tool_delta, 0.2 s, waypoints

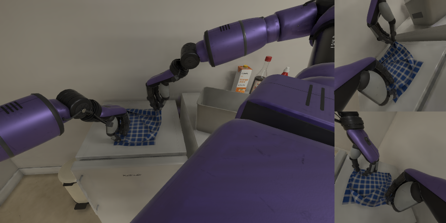R -43 475 724, 0 100 0, -86 0 52, 0, tips 27 77 214, 36 99 219, 7 97 217, -22 95 213, -49 99 191. L -246 578 593, 1 100 3, -32 4 -95, 26, tips 27 -61 215, 36 -111 218, 7 -116 218, -22 -114 212, -48 -117 191. Head -49 34. Camera 605, 1 57 82, 100 -1 0

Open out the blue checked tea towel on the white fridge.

R500500499500500500501t503521492i499485495m500496498r500500500l500500500 L500500499500500500509t499509503i500498502m500500501r500502500l500501500
